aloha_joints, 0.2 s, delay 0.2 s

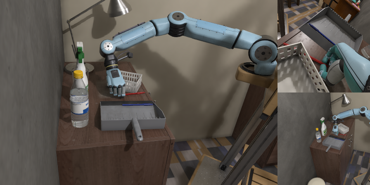R joints -5 80 59 61 -26 76 -92, 745 339 -5, -9 -11 -99, -78 62 0, 0, tips 18 36 106, 19 54 108, 7 44 64, -10 42 57, -22 41 52. Torso joints 602. Camera 223 1135 532, 42 -78 -47, -86 -51 9
[-0.095, 1.396, 1.036, 1.059, -0.448, 1.318, -1.611, 0.00, 0.018, 0.036, 0.106, 0.019, 0.054, 0.108, 0.007, 0.044, 0.064, -0.010, 0.042, 0.057, -0.022, 0.041, 0.052, 0.602]

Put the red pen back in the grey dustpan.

[-0.091, 1.377, 1.041, 1.072, -0.441, 1.323, -1.601, 0.01, 0.018, 0.039, 0.105, 0.020, 0.050, 0.107, 0.007, 0.045, 0.064, -0.010, 0.043, 0.057, -0.021, 0.041, 0.052, 0.602]
